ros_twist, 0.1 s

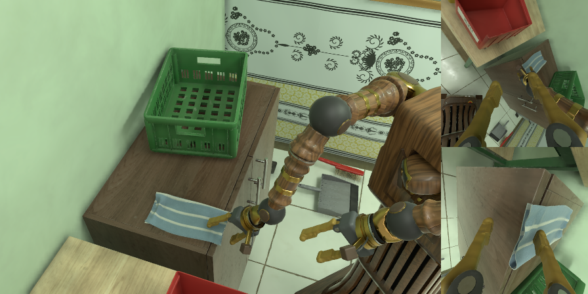R 573 -245 -13, 46 -45 -76, 55 -53 65, 77. L 472 19 230, 55 -45 -70, 35 -64 69, 50. Camera 860 368 1048, -29 -63 -72, -90 43 -1

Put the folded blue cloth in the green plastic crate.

right_twist: {linear: {x: -0.029, y: 0.033, z: 0.000}, angular: {x: 0.00, y: 0.00, z: 0.00}}
right_gripper: {position: 0.076}
left_twist: {linear: {x: 0.000, y: 0.000, z: 0.000}, angular: {x: 0.00, y: 0.00, z: 0.00}}
left_gripper: {position: 0.050}
